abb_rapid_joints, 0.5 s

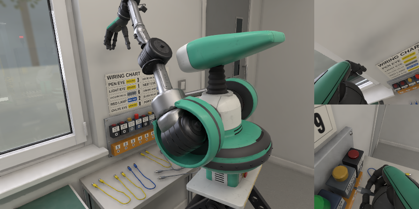R joints 99 75 -107 105 -129 83 -31, 511 -452 195, 49 6 -87, -19 -97 -17, 2, tips 17 34 106, 18 57 108, 7 45 62, -11 43 56, -22 42 51. L joints 142 -17 -85 9 -90 100 -154, 515 -20 690, 3 0 -100, -100 0 -3, 96, tips 15 12 123, 21 -106 124, 4 -106 125, -13 -107 122, -28 -104 102. Torso joints 319. Base. Camera -227 649 666, 60 -75 -27, -79 -61 -5
T_ROB_R: MoveAbsJ [99.0,74.5,-107.2,104.8,-128.6,82.6,-30.6], vmax, fine, tool0;
T_ROB_R: g_MoveTo 1.9;
T_ROB_R: Set_thumb [17.3,34.1,105.9];
T_ROB_R: Set_index [18.4,56.7,108.1];
T_ROB_R: Set_middle [6.6,45.4,62.5];
T_ROB_R: Set_ring [-10.5,42.6,56.1];
T_ROB_R: Set_little [-21.8,42.0,51.2];
T_ROB_L: MoveAbsJ [142.1,-16.7,-85.0,8.5,-90.4,99.8,-154.4], vmax, fine, tool0;
T_ROB_L: g_MoveTo 96.0;
T_ROB_L: Set_thumb [15.0,12.0,123.1];
T_ROB_L: Set_index [21.1,-105.6,124.2];
T_ROB_L: Set_middle [4.0,-106.2,125.3];
T_ROB_L: Set_ring [-12.6,-106.9,121.5];
T_ROB_L: Set_little [-28.2,-104.4,102.2];
Set_torso [318.9];
Set_base [0.0,0.0,0.0];

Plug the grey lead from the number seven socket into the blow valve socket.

T_ROB_R: MoveAbsJ [98.6,73.4,-107.0,103.1,-128.3,82.3,-30.8], vmax, fine, tool0;
T_ROB_R: g_MoveTo 0.6;
T_ROB_R: Set_thumb [19.5,49.6,97.1];
T_ROB_R: Set_index [22.4,39.8,97.0];
T_ROB_R: Set_middle [6.7,45.5,62.4];
T_ROB_R: Set_ring [-10.8,42.9,55.7];
T_ROB_R: Set_little [-21.4,41.9,51.2];
T_ROB_L: MoveAbsJ [142.0,-15.9,-85.0,10.1,-90.4,99.8,-153.7], vmax, fine, tool0;
Set_base [0.1,0.0,0.0];
